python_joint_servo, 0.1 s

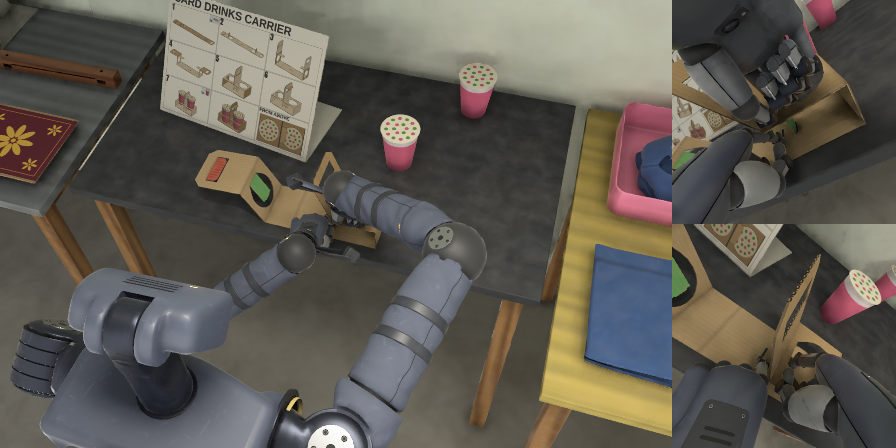R joints 106 17 -122 85 87 -54 73, 592 -48 857, -26 5 -97, 97 0 -26, 0, tips 33 77 96, 29 110 122, 5 40 64, -10 37 59, -22 37 54. L joints 32 -1 -43 94 -17 -90 51, 582 3 799, 17 3 -99, -97 -20 -17, 0, tips 33 -78 94, 29 -110 122, 5 -40 64, -10 -38 59, -22 -38 55. Torso joints 619. Base. Camera -233 -377 2104, 55 23 -81, 33 -94 -4
right.servo_j([1.846, 0.300, -2.136, 1.490, 1.512, -0.934, 1.269])
right.gripper.move(0.000)
right.move_thumb(0.033, 0.077, 0.096)
right.move_index(0.029, 0.110, 0.122)
right.move_middle(0.005, 0.040, 0.064)
right.move_ring(-0.010, 0.037, 0.059)
right.move_little(-0.022, 0.037, 0.054)
left.servo_j([0.557, -0.025, -0.751, 1.638, -0.292, -1.570, 0.896])
left.gripper.move(0.000)
left.move_thumb(0.033, -0.078, 0.094)
left.move_index(0.029, -0.110, 0.122)
left.move_middle(0.005, -0.040, 0.064)
left.move_ring(-0.010, -0.038, 0.059)
left.move_little(-0.022, -0.038, 0.055)
torso.move(0.619)
base.move(0.000, 0.000, 0.000)

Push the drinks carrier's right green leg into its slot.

right.servo_j([1.839, 0.297, -2.137, 1.482, 1.515, -0.934, 1.262])
right.move_thumb(0.033, 0.076, 0.098)
right.move_index(0.029, 0.111, 0.122)
right.move_little(-0.022, 0.038, 0.054)
left.servo_j([0.559, -0.027, -0.748, 1.628, -0.284, -1.573, 0.891])
left.move_thumb(0.033, -0.078, 0.095)
left.move_index(0.029, -0.107, 0.123)
left.move_ring(-0.010, -0.037, 0.059)
